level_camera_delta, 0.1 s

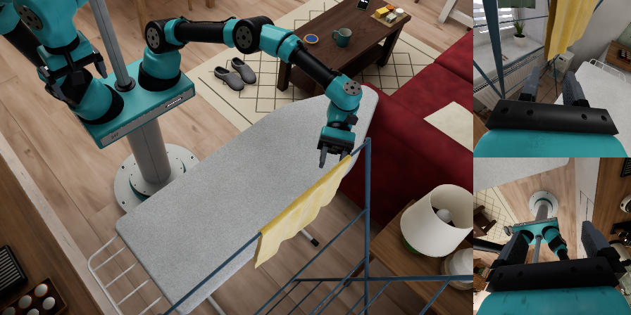R -352 614 613, 0 100 0, -78 0 -63, 94. L 270 888 564, -27 13 -95, -96 -1 28, 41. Camera 2008, 0 83 55, 100 0 0

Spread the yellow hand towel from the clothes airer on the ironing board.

R500500500500500500500 L497514478498501500500
